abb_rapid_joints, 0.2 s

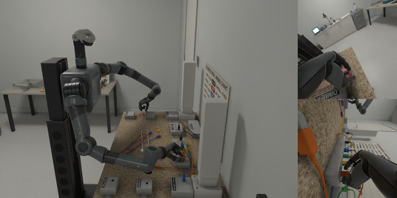R joints 7 22 2 72 -80 45 35, 645 -256 58, 85 5 -52, 11 96 27, 9, tips 16 29 123, 25 65 125, 6 44 64, -14 43 57. L joints 48 78 -78 69 -83 96 9, 397 482 36, -2 13 -99, 99 12 0, 9, tips 17 -29 123, 25 -64 125, 6 -44 75, -13 -40 66. Torso joints 647. Base. Camera 497 -1399 808, -3 94 -34, 100 3 0
T_ROB_R: MoveAbsJ [7.0,21.9,2.3,71.9,-79.5,45.3,34.7], vmax, fine, tool0;
T_ROB_R: g_MoveTo 9.2;
T_ROB_R: Set_thumb [16.3,29.3,123.1];
T_ROB_R: Set_index [25.2,65.5,125.1];
T_ROB_R: Set_middle [5.6,44.5,63.7];
T_ROB_R: Set_ring [-13.5,42.7,56.6];
T_ROB_L: MoveAbsJ [47.9,77.8,-77.9,69.2,-83.0,95.9,8.8], vmax, fine, tool0;
T_ROB_L: g_MoveTo 8.9;
T_ROB_L: Set_thumb [16.6,-28.7,123.4];
T_ROB_L: Set_index [25.1,-64.4,125.0];
T_ROB_L: Set_middle [5.6,-43.8,74.8];
T_ROB_L: Set_ring [-13.1,-40.5,66.3];
Set_torso [646.8];
Set_base [0.0,0.0,0.0];

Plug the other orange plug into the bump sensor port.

T_ROB_R: MoveAbsJ [1.4,23.1,2.3,79.3,-79.9,44.8,37.3], vmax, fine, tool0;
T_ROB_R: g_MoveTo 9.3;
T_ROB_R: Set_thumb [16.4,29.0,123.2];
T_ROB_R: Set_index [25.2,64.3,124.9];
T_ROB_R: Set_middle [5.6,45.5,70.6];
T_ROB_R: Set_ring [-13.5,39.7,63.6];
T_ROB_L: MoveAbsJ [47.8,77.9,-77.9,69.3,-82.9,95.9,8.8], vmax, fine, tool0;
T_ROB_L: g_MoveTo 9.1;
T_ROB_L: Set_thumb [16.7,-28.8,123.4];
T_ROB_L: Set_index [25.7,-64.8,124.3];
T_ROB_L: Set_middle [5.6,-43.7,74.3];
T_ROB_L: Set_ring [-13.2,-40.5,66.4];
